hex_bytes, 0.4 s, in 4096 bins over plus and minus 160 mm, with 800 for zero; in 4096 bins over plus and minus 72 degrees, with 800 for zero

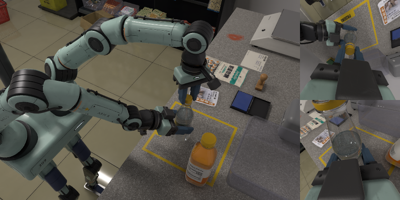R 129 710 523, 85 45 26, 29 1 -96, 63. L 121 569 520, 0 100 0, 93 0 36, 30. Camera 793, 0 75 67, 100 0 0

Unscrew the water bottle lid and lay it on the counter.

8028068028008008000008428037887FF7FF827FF8
